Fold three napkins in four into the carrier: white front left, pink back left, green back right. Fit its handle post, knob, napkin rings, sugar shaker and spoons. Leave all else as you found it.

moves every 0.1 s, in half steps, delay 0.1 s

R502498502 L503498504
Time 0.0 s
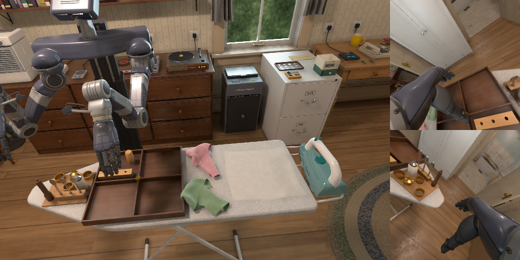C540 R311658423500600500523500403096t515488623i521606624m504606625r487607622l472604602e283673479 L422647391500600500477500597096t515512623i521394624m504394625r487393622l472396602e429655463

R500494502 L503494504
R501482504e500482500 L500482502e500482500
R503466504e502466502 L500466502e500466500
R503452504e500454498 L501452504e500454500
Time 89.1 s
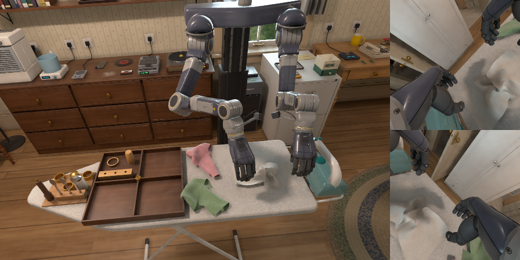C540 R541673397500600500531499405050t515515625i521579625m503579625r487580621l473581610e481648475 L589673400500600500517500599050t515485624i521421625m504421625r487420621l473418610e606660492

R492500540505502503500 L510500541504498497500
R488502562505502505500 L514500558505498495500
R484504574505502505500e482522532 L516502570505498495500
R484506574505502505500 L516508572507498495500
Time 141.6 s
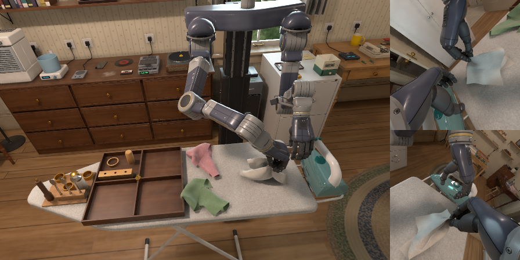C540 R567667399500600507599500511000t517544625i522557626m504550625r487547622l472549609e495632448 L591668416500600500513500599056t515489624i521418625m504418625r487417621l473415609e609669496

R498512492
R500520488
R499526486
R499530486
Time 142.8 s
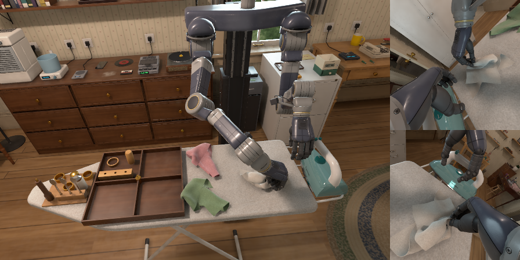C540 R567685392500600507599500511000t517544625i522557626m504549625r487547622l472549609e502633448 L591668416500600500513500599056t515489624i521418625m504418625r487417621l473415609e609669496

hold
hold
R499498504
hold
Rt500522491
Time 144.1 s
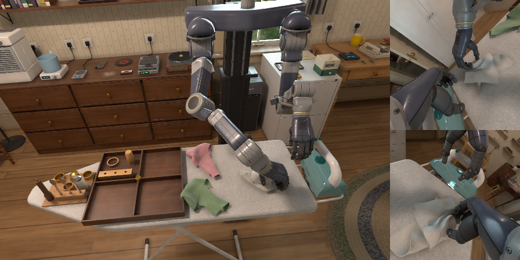C540 R567686392500600507599500511036t515521625i521572625m504572625r488570621l472573609e503634448 L591668416500600500513500599056t515489624i521418625m504418625r487417621l473415609e609669496

hold
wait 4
R498480502t500493500i500508500m500508500r500508500l500508500e496486493 L500496502
R496462501t500484500i500516500m500516500r500515501l500516500 L500492502
R492448502i500516500m500515500r500515500l500515499 L498492502
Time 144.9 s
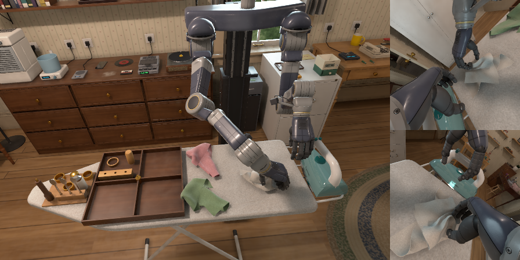C540 R567684392500600507599500511039t515520625i521574626m504574625r488574621l472576609e502633447 L591668416500600500513500599056t515489624i521418625m504418625r487417621l473415609e609669496

R488446502500502500500r500510500 L498494500
R484458503500512500500 L496496501
R480474502498522500500 L494498501
R474484503498524500500 L492498500
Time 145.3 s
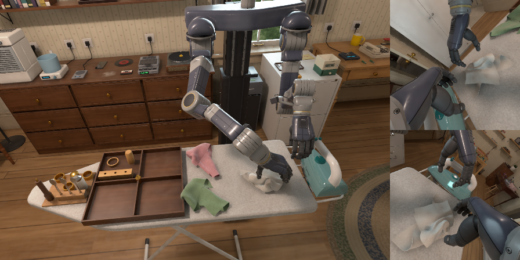C540 R564674391500600507600500507069t515505625i521589626m504589625r488589622l473588609e497631447 L591666415500600500513500599056t515489624i521418625m504418625r487417621l473415609e609668495

R471486506498526500500 L489498498
R467486507498526500500 L489500498
R465488507498526502500e457512519 L488500500
R463490509498526502500 L487498498
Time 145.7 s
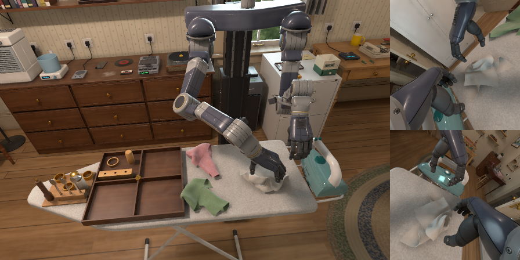C540 R558671392501600505599500488069t515505625i521589626m504589625r488589622l473588610e488635451 L589666415500600500513500599056t515489624i521418625m504418625r487417621l473415609e608668494

R461490510498524500500 L485498497
R459492510496524501500 L485498497
R460494512496526501500 L487500498
R462494512498526500500 L487500498
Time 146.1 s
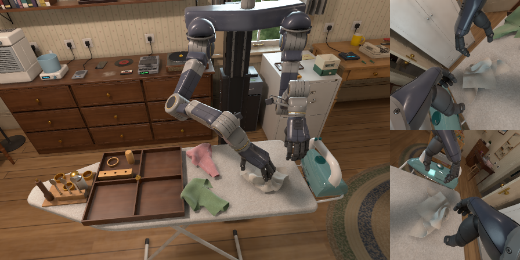C540 R549669393501600503595500469069t515505625i521589626m504589625r488589622l473588610e479639457 L586666414501600500513500599056t515489624i521418625m504418625r487417621l473415609e607668493

R462496512498526502500 L485500499
R464496511498524502500 L485498497
R468496512498524500500 L487498496
R470498512498526500500 L489498498
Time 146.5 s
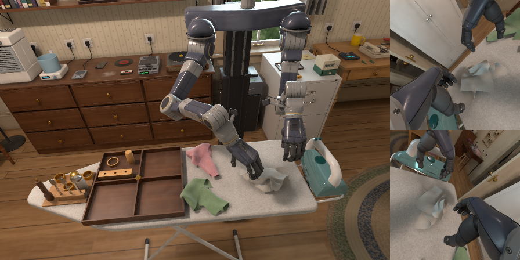C540 R540668395500600501587500450069t515505625i521589626m504589625r488589622l473588610e473643463 L582667413501600500513500599056t515489624i521418625m504418625r487417621l473415609e606667492

R474498513500526502500 L490498500
R476498513500526502500e486508521 L489500498
R476498513500526500500e486508521 L489500498
R476500513500524500500 L489500498
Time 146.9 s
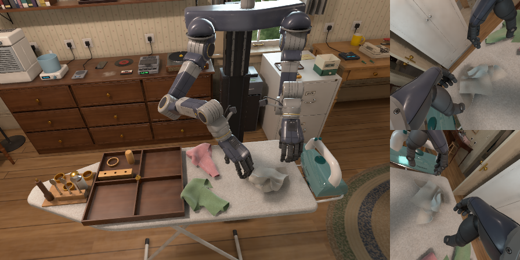C540 R534668397500600500575500434069t515505625i521589626m504589625r488589622l473588610e470646469 L580666412501600500513500599056t515489624i521418625m504418625r487417621l473415609e606667491

R476500515500524500500 L489500498
R476498515500526500500 L491500498
R479498516500526502500 L492502500
R481498516500526502500 L489502498
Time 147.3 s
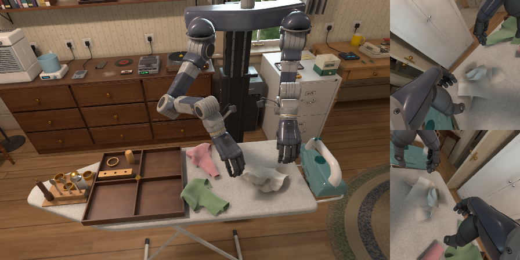C540 R528668400501600500561500420069t515505625i521589626m504589625r488589622l473588610e468650475 L577667411501600500513500599056t515489624i521418625m504418625r487417621l473415609e605666490

R481500516500526500500 L489502498
R479500516500524500500 L491500498
R481498518500524500500 L491500498
R487498515500520502500 L493500497
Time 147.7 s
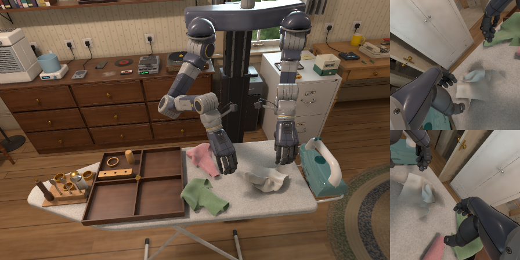C540 R524668403501600500544500410069t515505625i521589626m504589625r488589622l473588610e468653479 L575667410501600500513500599056t515489624i521418625m504418625r487417621l473415609e604666489

R492500510500514502500 L496502499
hold
R501498504500502500500 L500500502
hold
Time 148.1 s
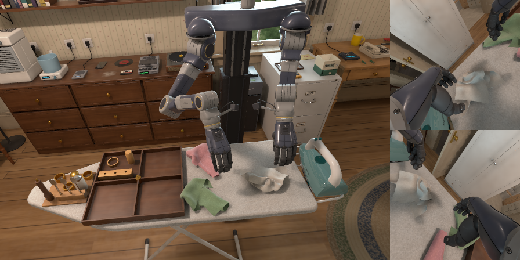C540 R521668405500600500534500406069t515505625i521589626m504589625r488589622l473588610e468655481 L574668409501600500513500599056t515489624i521418625m504418625r487417621l473415609e604666489

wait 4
R502500502 L503498504
hold
L502498502
hold
hold
R517498503500494500500t500508500i500493500m500492500r500492500l499495500 L511490506498500500500
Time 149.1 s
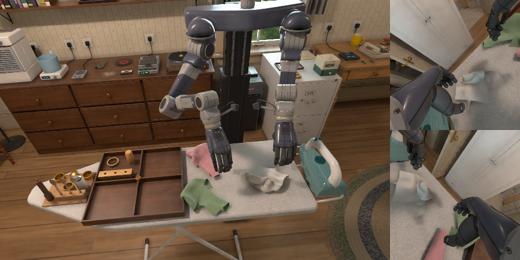C540 R521668405500600500533500406069t515505625i521589626m504589625r488589622l473588610e468655481 L574668409501600500513500599056t515489624i521418625m504418625r487417621l473415609e604666489

R533498502500490500500t500511500i500489500m500488500r500488500l499492500e502490481 L525478511494500501500
R551498502500484500500t500510500i500489500m500490500e505486473 L538470519492500502500
R566498503500478500500t500504500i500499500m500499500r500495500l500498498 L545464524492500502500
R574498502500476500500i500498500m500499500l500504499 L547462523492500502500
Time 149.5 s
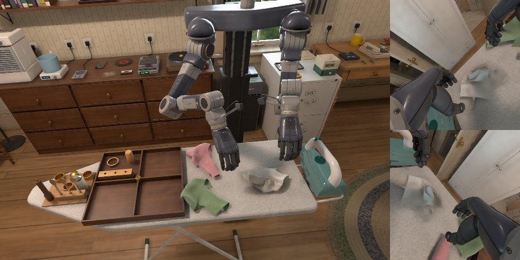C540 R530668405500600501542500409049t515515625i521579626m504578625r488578622l472579610e469653478 L579663412500600495513505599056t515489624i521418625m504418625r487417621l473415609e605667490

R573500500498476500500t500502500i500497500m500499500l500500499 L547464523492502502500
R571500498498476500500t500510498i500492499m500495499l500499500 L548470525490502502500
R571498496500478500500t500504499i500498499m500499500 L544474526490500502500
R576500495500482500500t500499500i500501500 L544478526493500507500
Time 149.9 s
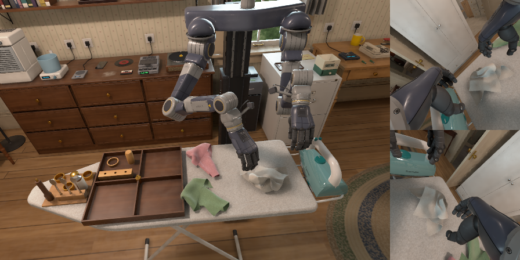C540 R546668405499600500558501419041t515520624i521575625m504576625r488578622l472580609e474651470 L590656416498599488514512598056t515489624i521418625m504418625r487417621l473415609e608668493

R584504493500486498500e539478458 L546480526494500513500
R587504489500486498500 L546484526495500517500
R589506488498486500500 L546484526498500521500
R587510489498486500500 L546486526498498523500
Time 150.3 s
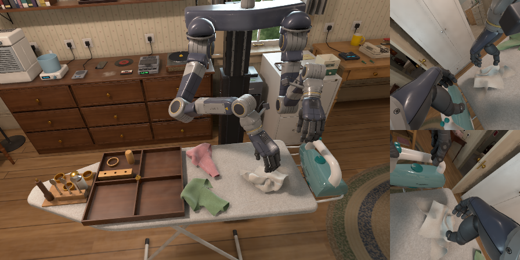C540 R564669402499600501568501426046t515517624i521577625m504577625r488578622l472580609e483646461 L599651422488598484512518598056t515489624i521418625m504418625r487417621l473415609e610669498

R579514488500486498500 L546486526496498523500
R567516491500486498500 L542488528498500521500
R554518493498486498500 L540490529498500521500
R536522495498488498500 L540494527496500523500
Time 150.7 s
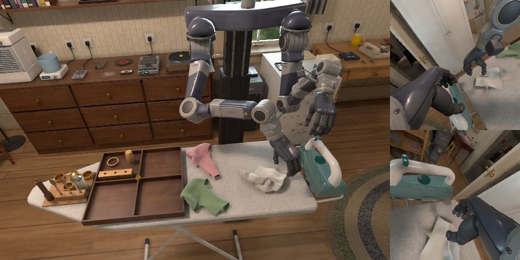C540 R581673400499600501575501434046t515517624i521577625m504577625r488578622l472580609e495642454 L608649427471594482508521597056t515489624i521418625m504418625r487417621l473415609e613670501

R518528498500490498500e510498498 L538496527496500521500
R507534503 L529496523497500517500
R498534502 L520498517500500512500
R498522502 L510500508501500506500
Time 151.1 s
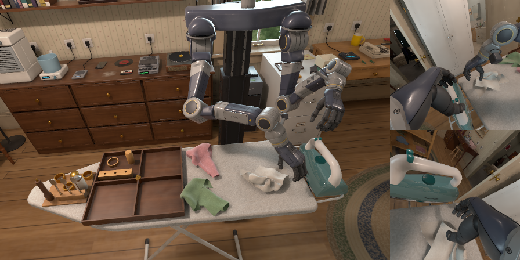C540 R585680399500600500579500439046t515517624i521577625m504577625r488578622l472580609e498642454 L615648432458588479504525597056t515489624i521418625m504418625r487417621l473415609e614671504

hold
L500498502500500500500
L498498502
hold
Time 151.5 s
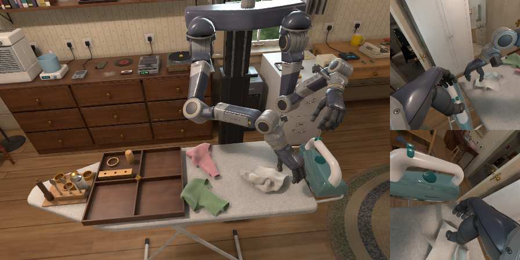C540 R585682399500600500579500439046t515517624i521577625m504577625r488578622l472580609e498643455 L616648433457588479504525597056t515489624i521418625m504418625r487417621l473415609e614671504

hold
R496498503 L496500503
L496500501
R496498501 L496500501
hold
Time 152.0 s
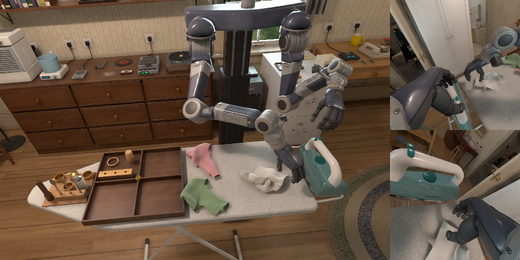C540 R585681399500600500579500439046t515517624i521577625m504577625r488578622l472580609e498643455 L616648432457588479504525597056t515489624i521418625m504418625r487417621l473415609e614671505

hold
hold
R500508502
R500520502
R499526504
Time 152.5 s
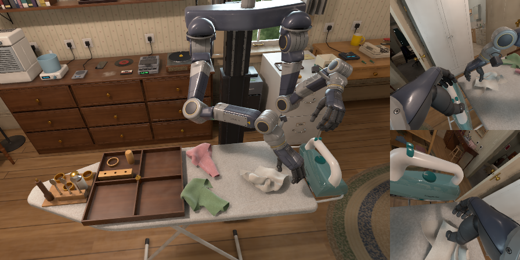C540 R585682399500600500579500439046t515517624i521577625m504577625r488578622l472580609e498644455 L616648432457588479504525597056t515489624i521418625m504418625r487417621l473415609e614671505

R499524504500498500500
R498522502
R498520502
R498512502
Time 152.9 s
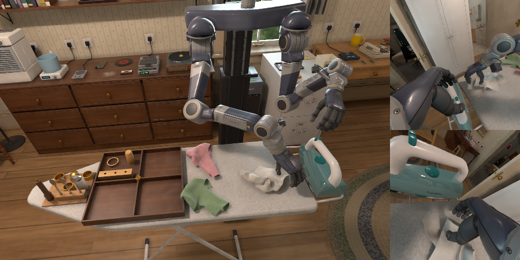C540 R585688399500600501579500439046t515517624i521577625m504577625r488578622l472580609e498646456 L616648432457588479504525597056t515489624i521418625m504418625r487417621l473415609e614671505

R500504502
hold
hold
hold
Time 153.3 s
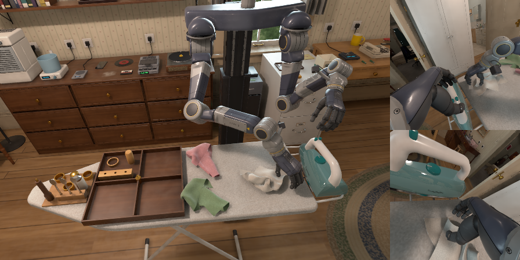C540 R585689399500600500579500439046t515517624i521577625m504577625r488578622l472580609e499646457 L616648432457588479504525597056t515489624i521418625m504418625r487417621l473415609e614671505

Rt500504500i500496500m500496500r500496500l500496500
Rt500505500i500495500m500495500r500495500
Rt500505500i500495500r500495500l500496500
Rt500504500i500495500m500495500r500495500l500496500
Rt500504500i500495500m500495500r500495500l500495500
Rt500504500i500495500r500495500
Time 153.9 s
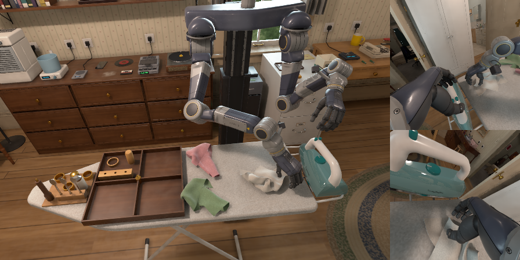C540 R585689399500600500579500439035t515521625i521571625m504572625r488572622l472575609e499646457 L616648432457588479504525597056t515489624i521418625m504418625r487417621l473415609e614671505

Rt500504500i500495500m500495500r500495500l500495500
Rt500505500i500495500m500495500r500495500l500495500
Rt500505500i500495500r500495500l500495500
Rt500505500i500494500m500495500r500495500l500495500
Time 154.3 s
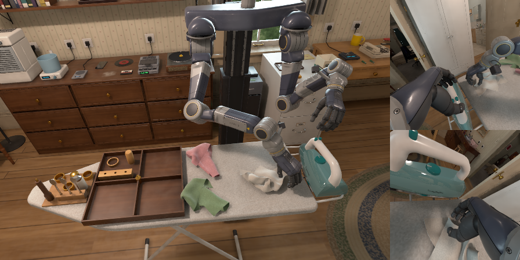C540 R585689399500600500579500439024t515526625i521565626m504566625r488566622l472569609e499646457 L616648432457588479504525597056t515489624i521418625m504418625r487417621l473415609e614671505

Rt500505500i500494500m500495500r500495500l500494500
Rt500505500i500494500r500495500l500494500
Rt500505500i500494500m500495500r500495500l500494500
Rt500505500i500494500m500495500r500495500l501494500
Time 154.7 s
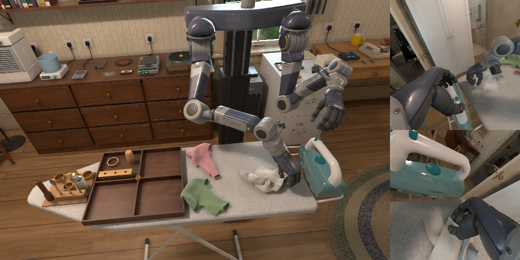C540 R585689399500600500579500439012t515532625i521558626m504560625r488560622l472562609e499646457 L616648432457588479504525597056t515489624i521418625m504418625r487417621l473415609e614671505

Rt500505500i500494500m500495500r500495500l501494500
Rt500506500i500493499m500495500r500495500l500494500
Rt500506500i500493498m500495500r500495500l500494500
Rt500507499m500495500r500494500l500494500
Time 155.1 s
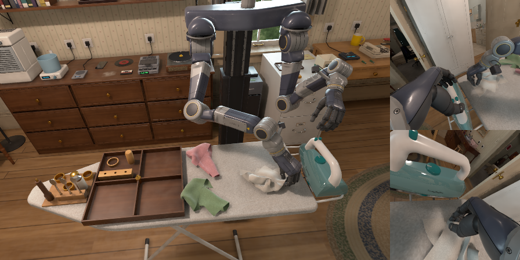C540 R585689399500600500579500439002t515537625i521552626m504554625r488554622l473555610e499646457 L616648432457588479504525597056t515489624i521418625m504418625r487417621l473415609e614671505

Rt500507499m500495500r500494500
Rt500504498i499498499m500494499
Rt500512496i499493498m500498498
Rt501520493i498489496m500497497
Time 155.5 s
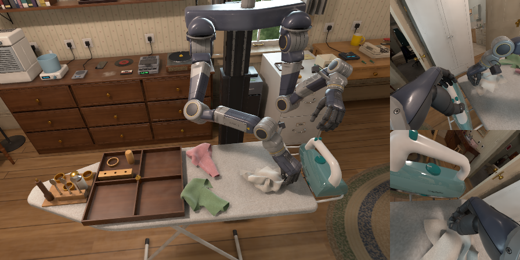C540 R585689399500600500579500439000t515537626i522552626m504550626r488547622l472549610e499646457 L616648432457588479504525597056t515489624i521418625m504418625r487417621l473415609e614671505

Rt502526490i498486494m500496496
hold
Rm501494497
hold
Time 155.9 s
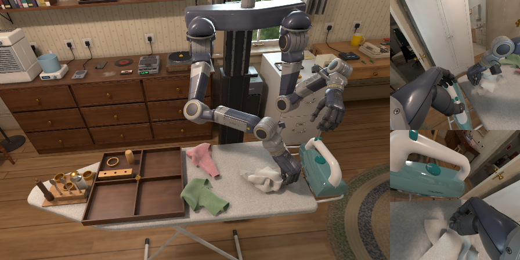C540 R585689399500600500579500439000t514539625i519553626m503551625r488547622l472549610e499646457 L616648433457588479504525597056t515489624i521418625m504418625r487417621l473415609e614671505

hold
R498492502 L498492502
R498480502e499480496 L498480502e497482495
R498468502e500462498 L500468502e496466499
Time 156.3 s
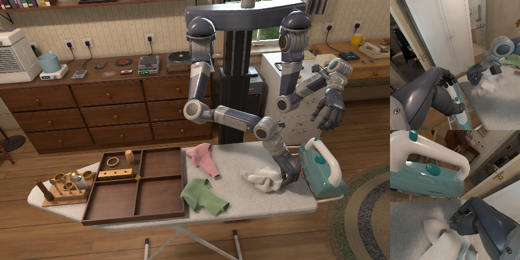C540 R585688399500600501579500439000t514539625i518553626m504551625r488547622l472549610e499646457 L616647432457588479504525597056t515489624i521418625m504418625r487417621l473415609e614671504

R498456502e502456498 L500456502e500456498
R498448502e502456498 L499448504e504456491
R500448502e502456498 L498448502e502456489
R500452502e502456498 L498454502e501456494
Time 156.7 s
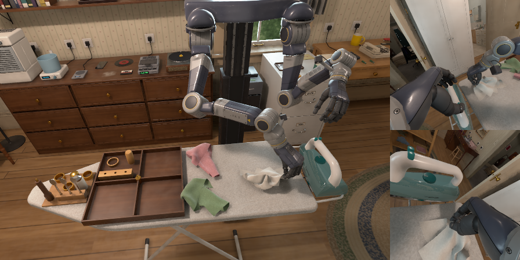C540 R585678399500600500579500439000t514539625i518553626m504551625r488547622l472549610e498637456 L616637433457588479504525597056t515489624i521418625m504418625r487417621l473415609e614663503

R500456502e502456498 L498458502e502458498
R498460502e502458500 L498460502e500460502
R498458502e502458500 L498458502e500458500
R498456502e502458500 L498458502e500458500
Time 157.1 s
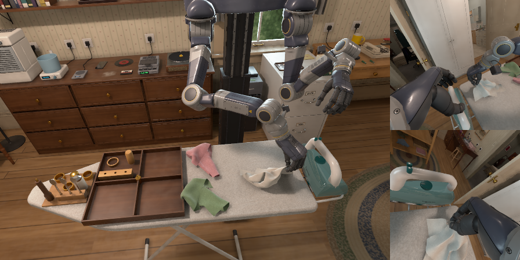C540 R585669399500600501579500439000t514540625i518553626m504551625r488547622l472549610e498628456 L616627432457588479504525597056t515489624i521418625m504418625r487417621l473415609e614653502

R498456502e502458498 L498456502e500458498
R498460502e502458500 L498460502e500460500
R498460502e502458498 L498460502e500460500
R498460502e502458500 L498460502e500460500
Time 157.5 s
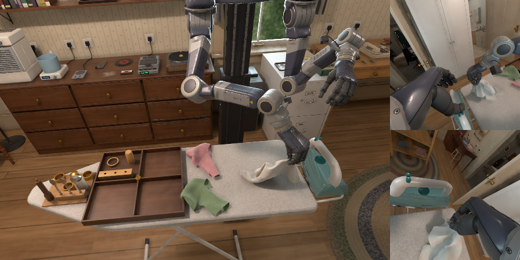C540 R585660399500600500579500439000t514540625i518553626m504551625r488547622l472549610e498619456 L616618432457588479504525597056t515489624i521418625m504418625r487417621l473415609e614644503

R500460502e502460500 L500460502e498460500
R500468502e502462502 L500468502e498462509
R498480502e502472502 L498480502e496472511
hold
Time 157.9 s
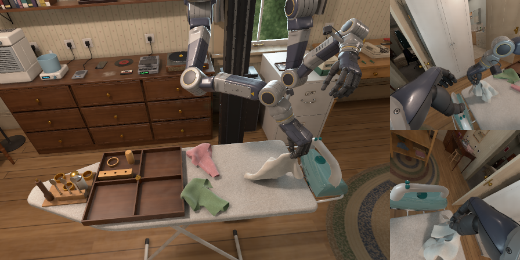C540 R585652399500600500579500439000t514540625i518553626m504551625r488547622l472549610e498610456 L616611432457588479504525597056t515489624i521418625m504418625r487417621l473415609e614635503

hold
hold
hold
hold
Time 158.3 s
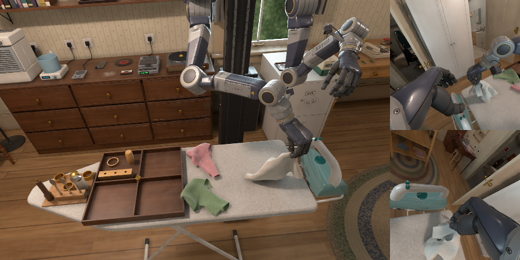C540 R585652399500600500579500439000t514540625i518553626m504551625r488547622l472549610e498609457 L616610432457588479504525597056t515489624i521418625m504418625r487417621l473415609e613634504

hold
hold
hold
hold
hold
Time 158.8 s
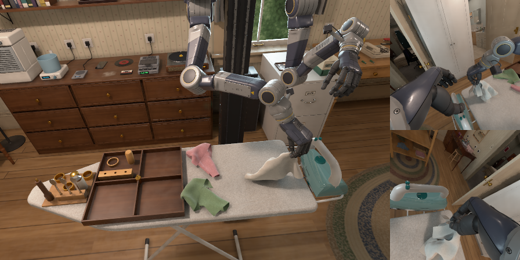C540 R585652399500600500579500439000t514540625i518553626m504551625r488547622l472549610e498609457 L616610432457588479504525597056t515489624i521418625m504418625r487417621l473415609e613634504

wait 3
R491484506500504498500 L500504500501500504500t500503500i500497500m500497500r500497500l500497500
R484470509499510494500 L501510496502500508500t500511500i500489500m500489500r500489500l500490498
R474456515498516490500 L503516493502500512500t500516500i500486500m500484500r500486500l500486496
R469446518500520488500 L504520491503500516500t500514500i500487500r500488500
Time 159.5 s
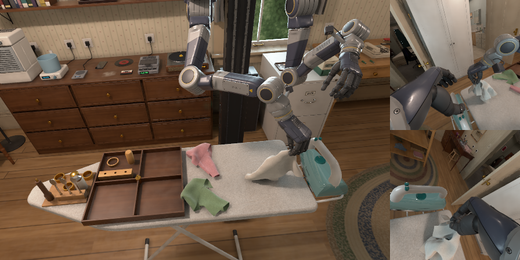C540 R583649400502600500577498436000t514540625i518553626m504551625r488547622l472549610e496610458 L616612432454587480503524597063t515492625i521414626m504414626r487414621l472411609e613634505

R467442519499520486500 L504526489505498517500r500492500
R469446518499520486500 L502528487505498517500i500497500
R471450518499520486500 L502530487503500518500m500499500
R473452518499520486500e479510518 L504532489503500518500
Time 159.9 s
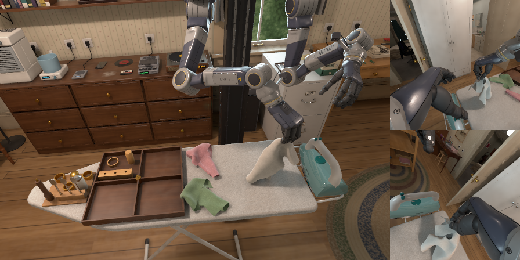C540 R577637403513599498566490425000t514539625i518553626m504551625r488547622l472549610e490614463 L617617429443581483500521598090t515506625i521401626m504401625r487401621l472401605e613635507

R475456517502520487500 L504532489505498517500
R477458517502520487500 L502532489505498517500
R479462516501520485500 L500534492503500516500
R479464516503520485500 L500536492503500516500
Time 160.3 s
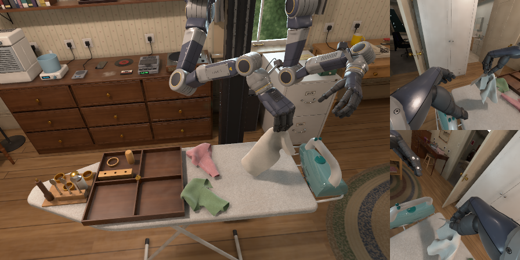C540 R572627407523597495552484416000t514539625i518553626m504551625r488547622l472549610e486617468 L617624426433573485497517599090t515506625i521401626m504401625r487400621l472401605e612635509

R479466516506520487500 L496538491505502517500
R480468514504520487500 L494540489505502517500
R480470514504520487500 L489540488505502517500
R481472516503520485500 L487544488505502515500
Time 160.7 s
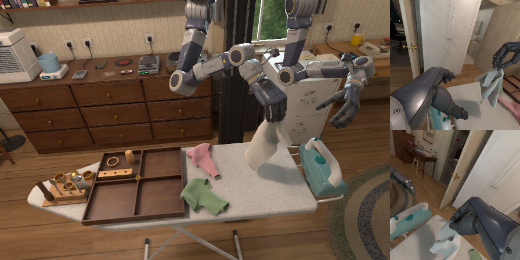C540 R567620409532594494536481409000t514539625i518553626m504551625r488547622l472549610e486620472 L616632423424564489496513599090t515506625i521401626m504401625r487400621l472401605e612635510

R483474516503520485500 L484546489505502515500
R484478513504520487500 L482546489503502516500
R488482511504516489500 L486538493503502514500
R492488510503510493500 L491526496504500509500
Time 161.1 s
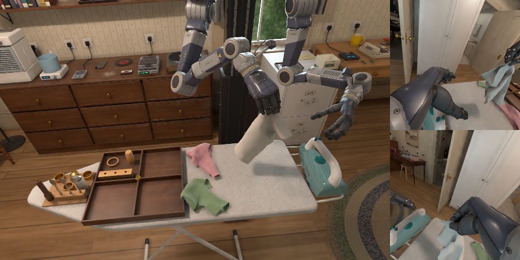C540 R564614412541590490519481404000t514539625i518553626m504551625r488547622l472549610e486623476 L612642420416554492497509600090t515506625i521401626m504401625r487400621l472401605e611635511

R495494507501504496500 L493512497
hold
R498500502500500500500
hold
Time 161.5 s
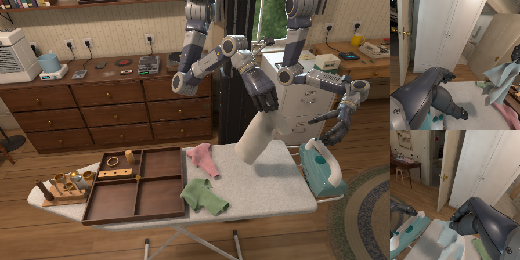C540 R563613413545589490514482403000t514539625i518553626m504551625r488547622l472549610e487624477 L611646419414550494497507600090t515506625i521401626m504401625r487400621l472401605e611635511

hold
hold
hold
hold
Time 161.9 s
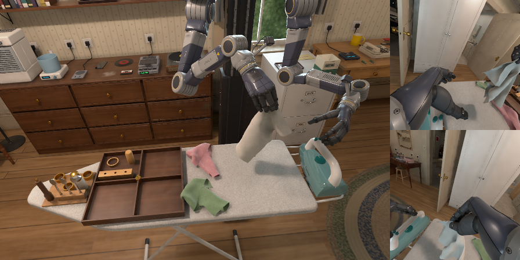C540 R563613413544589490514482403000t514539625i518553626m504551625r488547622l472549610e487624477 L611646419414550493497507600090t515506625i521401626m504401625r487400621l472401605e611635511

hold
L502498502
hold
L500498502
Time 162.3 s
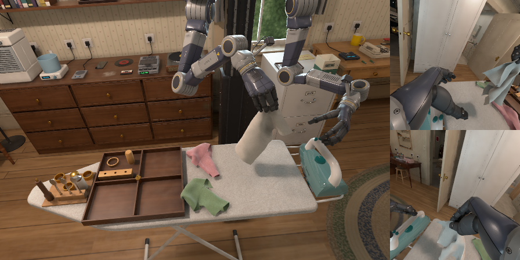C540 R563613413544589490514482403000t514539625i518553626m504551625r488547622l472549610e487624477 L611646419414550493497507600090t515506625i521401626m504401625r487400621l472401605e611635510

hold
hold
hold
hold
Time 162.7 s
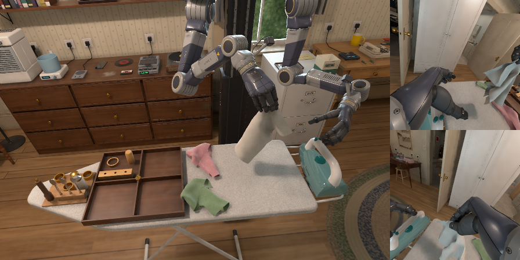C540 R563613413544589490514482403000t514539625i518553626m504551625r488547622l472549610e487624477 L611646419414550493497507600090t515506625i521401626m504401625r487400621l472401605e611635510

hold
hold
hold
hold
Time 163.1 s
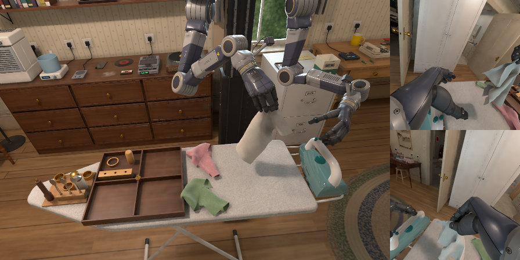C540 R563613413544589490514482403000t514539625i518553626m504551625r488547622l472549610e487624477 L611646419414550493497507600090t515506625i521401626m504401625r487400621l472401605e611635510

hold
hold
hold
hold
